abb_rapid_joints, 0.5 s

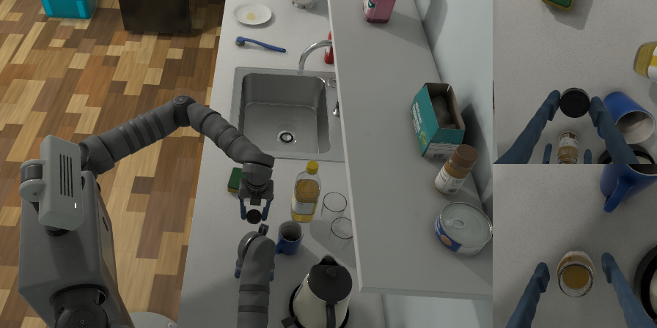R joints 75 37 -72 111 -134 110 -35, 496 -91 58, 7 19 -98, 94 -34 0, 87. L joints 94 25 -86 92 -125 118 99, 540 78 119, 0 0 -100, 95 -31 0, 48. Camera 276 -660 1338, 19 60 -78, 96 -26 3
T_ROB_R: MoveAbsJ [74.9,37.0,-71.8,110.8,-134.2,110.2,-35.1], vmax, fine, tool0;
T_ROB_R: g_MoveTo 86.5;
T_ROB_L: MoveAbsJ [94.4,25.4,-86.2,92.2,-125.4,117.7,99.2], vmax, fine, tool0;
T_ROB_L: g_MoveTo 48.1;

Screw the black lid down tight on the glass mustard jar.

T_ROB_R: MoveAbsJ [55.8,46.3,-55.9,118.0,-128.6,88.7,-34.2], vmax, fine, tool0;
T_ROB_L: MoveAbsJ [93.1,20.5,-84.3,91.2,-127.5,119.5,110.0], vmax, fine, tool0;
T_ROB_L: g_MoveTo 39.0;
